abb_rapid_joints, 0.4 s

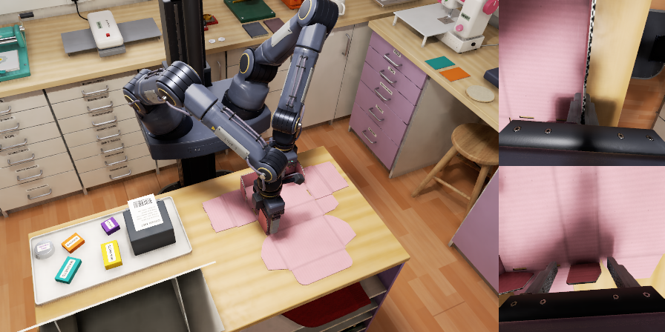R joints -23 61 2 68 -23 62 -53, 555 12 40, 0 0 -100, 100 0 0, 84. L joints -3 35 11 118 -43 39 -41, 392 139 18, 2 0 -100, -100 -1 -2, 3. Torso joints 505. Base. Camera 1211 -355 1051, -62 29 -73, 40 92 2
T_ROB_R: MoveAbsJ [-22.7,60.7,2.1,68.0,-23.4,61.7,-53.2], vmax, fine, tool0;
T_ROB_R: g_MoveTo 84.5;
T_ROB_L: MoveAbsJ [-2.9,34.8,10.6,118.2,-43.4,39.3,-41.1], vmax, fine, tool0;
T_ROB_L: g_MoveTo 2.5;
Set_torso [505.3];
Set_base [0.0,0.0,0.0];

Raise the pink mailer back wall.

T_ROB_R: MoveAbsJ [-21.5,57.8,1.9,72.2,-23.7,60.2,-53.7], vmax, fine, tool0;
T_ROB_R: g_MoveTo 72.5;
T_ROB_L: MoveAbsJ [-2.7,36.6,10.0,117.9,-44.2,38.5,-41.4], vmax, fine, tool0;
T_ROB_L: g_MoveTo 0.4;
Set_torso [504.2];
